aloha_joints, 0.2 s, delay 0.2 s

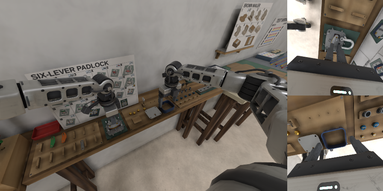R joints 66 58 -74 86 -102 84 -157, 476 -355 55, 0 0 -100, 6 -100 0, 91. L joints 91 1 -110 70 -82 72 -19, 471 -39 64, 0 0 -100, 100 6 0, 12. Torso joints 405. Base. Camera 117 -36 488, 70 -32 -64, -42 -91 0
[1.594, 0.012, -1.915, 1.219, -1.425, 1.258, -0.332, 0.11, 1.160, 1.020, -1.299, 1.503, -1.780, 1.474, -2.734, 0.83, 0.405, 0.000, 0.000, 0.000]

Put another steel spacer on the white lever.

[1.565, 0.006, -1.930, 1.201, -1.443, 1.236, -0.338, 0.07, 1.160, 1.020, -1.299, 1.503, -1.780, 1.474, -2.734, 0.83, 0.405, 0.000, 0.000, 0.000]
